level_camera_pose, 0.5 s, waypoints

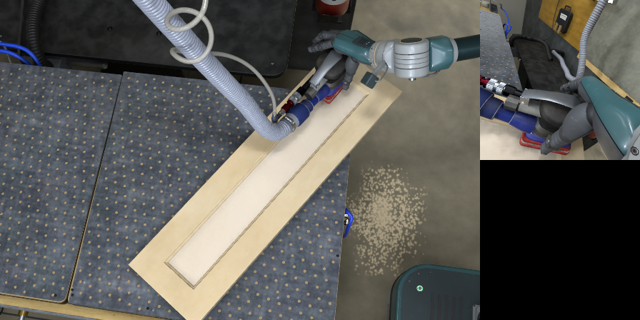R 132 1220 698, -39 92 2, -62 -27 74, 96, tips 15 -12 123, 21 106 124, 4 106 125, -13 107 122, -28 104 102. Camera 1308, -6 93 36, 100 6 0
R533805424461592502438473574096t500500500i500500500m500500500r500500500l500500500

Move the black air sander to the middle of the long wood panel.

R533806425461592502438472573090t500507501i500492501m500492500r500492500l500495503
